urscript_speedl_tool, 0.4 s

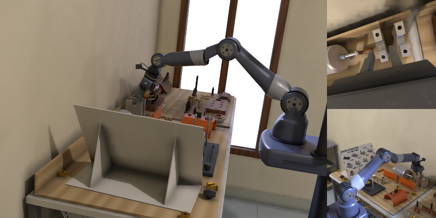R -78 503 1837, -40 91 8, 21 0 98, 37. Base. Camera 634, 3 28 96, 100 -9 0

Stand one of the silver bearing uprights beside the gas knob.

speedl(in_tool([-0.002, 0.003, 0.083, 0.00, 0.00, 0.00]), a=5)
rq_move(169)
set_base([0.000, 0.000, 0.000])
